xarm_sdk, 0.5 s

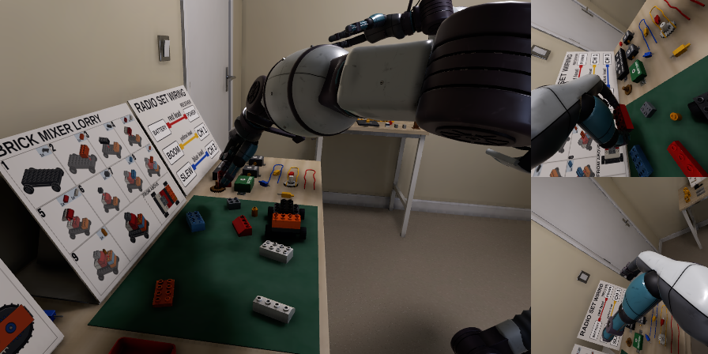R 482 -539 450, 97 7 -25, 1 -98 -22, 119, tips 21 -14 152, 30 130 154, 6 130 155. L 826 -302 102, 48 4 -88, -8 100 1, 36, tips 21 -20 153, 22 -97 154, 9 -56 78. Base. Camera 825 539 414, -11 -93 -35, -99 11 4
right.set_servo_cartesian([481.7, -539.0, 450.2, -138.4, -70.8, -39.2])
right.set_gripper_position(850)
right.move_thumb(21.3, -13.5, 151.9)
right.move_index(30.0, 129.6, 153.6)
right.move_middle(5.7, 130.3, 154.5)
left.set_servo_cartesian([826.0, -301.9, 101.9, 179.6, 28.7, -175.7])
left.set_gripper_position(258)
left.move_thumb(21.2, -20.2, 153.2)
left.move_index(22.3, -97.4, 154.5)
left.move_middle(8.9, -56.1, 78.2)
base.move(0.0, 0.0, 0.0)

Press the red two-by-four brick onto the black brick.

right.set_servo_cartesian([482.1, -538.6, 449.8, -138.6, -70.7, -39.0])
left.set_servo_cartesian([772.0, -268.6, 107.7, 180.0, 28.3, -145.5])
left.set_gripper_position(147)
left.move_thumb(24.3, -53.7, 145.9)
left.move_index(26.4, -64.5, 147.4)
left.move_middle(8.9, -56.1, 78.1)
base.move(-0.1, 0.0, 0.0)
